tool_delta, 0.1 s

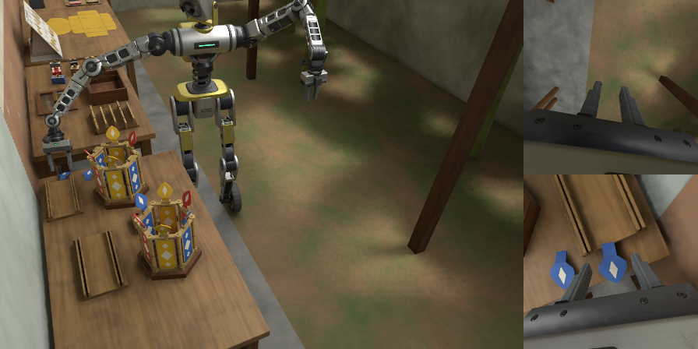R -836 1182 1441, 14 87 -48, -97 2 -25, 64. L 271 894 1663, 1 100 -1, 91 0 41, 30. Base. Camera 1233, 3 63 77, 100 -5 0

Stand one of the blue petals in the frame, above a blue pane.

R496499505500500499500
